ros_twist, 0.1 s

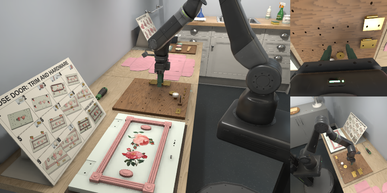R 529 -16 63, 0 1 -100, 36 -93 -1, 47. Base. Camera -24 922 545, 51 -73 -46, -82 -57 0

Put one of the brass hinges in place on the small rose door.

twist: {linear: {x: 0.091, y: -0.215, z: -0.019}, angular: {x: 0.00, y: 0.00, z: 0.00}}
gripper: {position: 0.047}
cmd_vel: {linear: {x: 0.000, y: 0.000}, angular: {z: 0.00}}
